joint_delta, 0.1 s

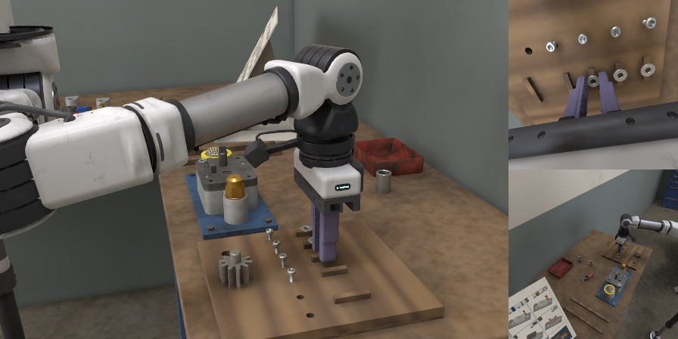R joints 89 92 -83 113 -85 96 -156, 623 -244 36, 0 0 -100, 0 100 0, 17. Torso joints 480. Base. Camera 400 -822 383, 21 91 -36, 97 -24 -3

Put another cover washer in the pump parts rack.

R500500500500500500500515 B500500500
